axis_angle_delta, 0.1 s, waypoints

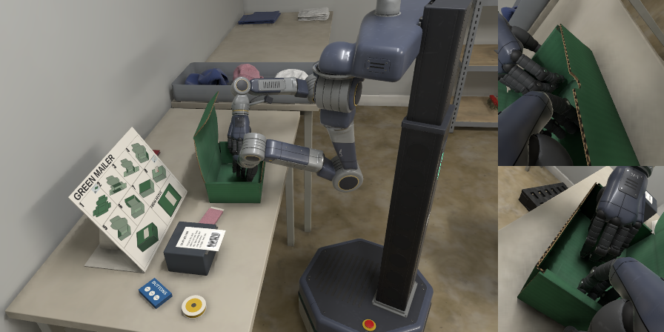R 454 101 35, 0 -1 -100, -42 91 -1, 34, tips 16 26 124, 21 75 125, 4 75 125, -13 73 121, -28 68 109. L 371 232 18, 20 11 -97, -56 83 -2, 62, tips 14 -8 125, 21 -85 126, 4 -85 125, -13 -85 122, -28 -88 110. Base. Camera -253 1123 812, 47 -69 -56, -85 -52 -8

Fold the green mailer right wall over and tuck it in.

right position: 0.1 -0.2 -0.2; rotation: -0.53 0.63 -0.57 0.2; gripper: 3.1; thumb: -0.1 0.3 0.0; index: 0.0 0.0 0.0; middle: 0.1 -0.1 0.0; ring: 0.0 -0.1 0.0; little: 0.0 -0.5 0.0
left position: 0.1 0.1 -1.6; rotation: -0.47 0.86 -0.19 0.8; gripper: 4.7; thumb: 0.8 -1.4 0.0; index: 0.2 0.6 0.1; middle: 0.0 0.0 0.0; ring: 0.0 0.0 0.0; little: 0.0 0.0 0.0
base: 0.0 0.0 0.0
